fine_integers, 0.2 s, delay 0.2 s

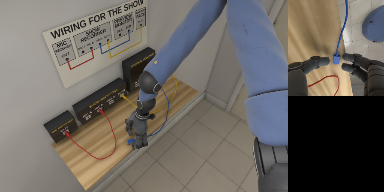R 531 -433 21, 23 12 -97, -67 74 -7, 32, tips 0 -28 158, 15 26 160, -15 26 160. Base. Camera 351 42 850, 17 -67 -72, -97 -25 0
53082,-43260,2082,-10538,26859,407,3162,0,-2809,15824,1517,2570,15971,-1517,2635,16016,0,0,0

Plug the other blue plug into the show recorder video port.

53089,-43232,1092,-10509,26800,412,3171,0,-2823,15849,1517,2516,15930,-1517,2731,16008,7,11,1
